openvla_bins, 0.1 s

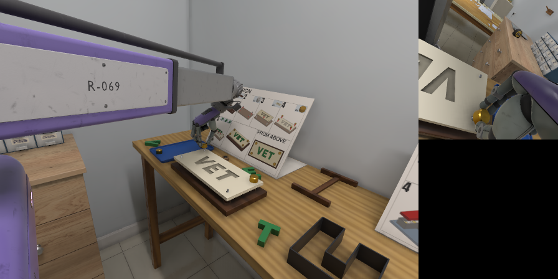R -22 11 827, -2 93 35, -95 9 -30, 18, tips 14 29 122, 24 62 123, 6 62 123, -8 28 65, -17 31 56. Base. Camera 391, 2 -93 -36

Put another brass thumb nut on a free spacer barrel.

128 131 128 128 128 128 10 128 128 128 128 128 128 128 128 128 128 128 128 128 128 128 128 128 128
